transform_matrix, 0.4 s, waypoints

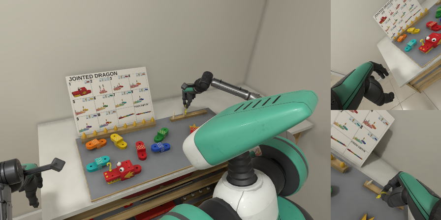R 641 -368 125, 2 0 -100, 96 -29 2, 0, tips 15 41 124, 19 52 126, 6 44 64, -10 41 57, -21 40 52. L 522 404 172, 0 0 -100, -94 34 0, 49, tips 15 -15 125, 24 -79 126, 6 -78 125, -10 -40 66, -21 -39 60. Base. Camera -4 438 726, 60 -60 -53, -68 -73 6
right matrix: 0.295 0.955 0.019 0.641 0.956 -0.295 0.000 -0.368 0.006 0.018 -1.000 0.125; gripper: 0.000; thumb: 0.015 0.041 0.124; index: 0.019 0.052 0.126; middle: 0.006 0.044 0.064; ring: -0.010 0.041 0.057; little: -0.021 0.040 0.052
left matrix: -0.338 -0.941 0.002 0.522 -0.941 0.338 -0.004 0.404 0.003 -0.003 -1.000 0.172; gripper: 0.049; thumb: 0.015 -0.015 0.125; index: 0.024 -0.079 0.126; middle: 0.006 -0.078 0.125; ring: -0.010 -0.040 0.066; little: -0.021 -0.039 0.060
base: 0.000 0.000 0.000

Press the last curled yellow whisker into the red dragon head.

right matrix: 0.322 0.947 0.008 0.621 0.947 -0.322 0.009 -0.264 0.011 0.005 -1.000 0.129; thumb: 0.020 0.069 0.110; index: 0.022 0.025 0.110; middle: 0.006 0.045 0.063; ring: -0.011 0.042 0.056; little: -0.021 0.041 0.051
left thumb: 0.015 -0.016 0.125; little: -0.021 -0.039 0.059
